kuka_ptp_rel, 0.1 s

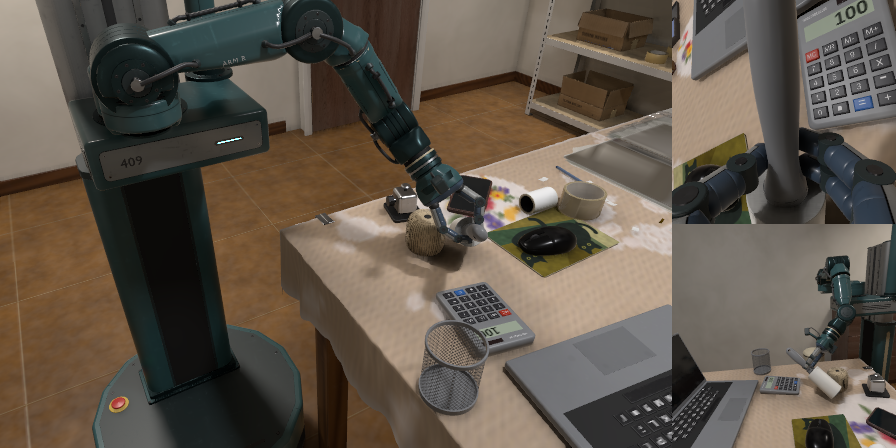R joints 7 -90 73 74 96 -40 90, 405 434 101, 68 28 -67, -20 -81 -55, 11, tips 0 -13 121, 10 11 122, -10 13 123. Torso joints 731. Camera 898 -113 596, -72 41 -56, 50 87 0

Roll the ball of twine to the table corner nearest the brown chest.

PTP_REL {A1 1.31, A2 -1.85, A3 -0.38, A4 1.17, A5 -0.50, A6 -0.22, A7 1.25}
GRIP(0.0)
